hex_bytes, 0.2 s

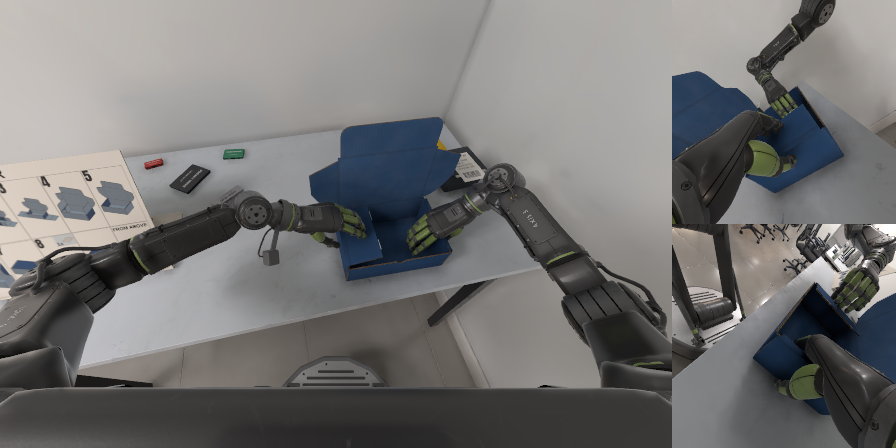R 266 602 354, -2 100 2, -95 -1 -30, 55, tips 15 39 125, 23 109 123, 5 109 126, -15 109 121, -29 105 102. L 9 535 322, 36 93 7, -92 37 -17, 53, tips 19 -37 125, 21 -105 124, 7 -104 127, -13 -107 122, -28 -104 102. Base. Head 0 55. Camera 1418, 0 82 57, 100 0 0

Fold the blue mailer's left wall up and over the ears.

8008008008008008007518008008008008008008008008008008008008008008007FC82C88F800800800766800800800800800800800800800800800800800800800800800800800800
